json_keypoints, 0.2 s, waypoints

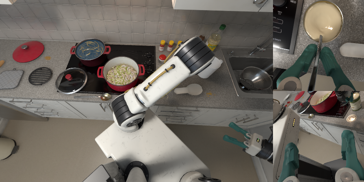R 321 -141 1252, -11 94 -32, 95 0 -32, 72. L 441 239 1030, 23 23 -94, 70 -71 0, 5. Camera -14 47 1765, 31 35 -89, 74 -67 0
{"right": {"points": [333.9, -254.4, 1290.2, 277.1, -141.5, 1266.8, 364.2, -141.4, 1237.1]}, "left": {"points": [413.1, 211.6, 1143.0, 450.2, 230.3, 1029.7, 432.5, 248.2, 1029.6]}}

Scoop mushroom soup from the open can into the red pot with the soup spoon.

{"right": {"points": [333.9, -254.6, 1290.1, 277.2, -141.7, 1266.8, 364.2, -141.5, 1237.1]}, "left": {"points": [398.8, 196.9, 1136.5, 445.5, 228.9, 1030.2, 431.4, 243.2, 1030.2]}}
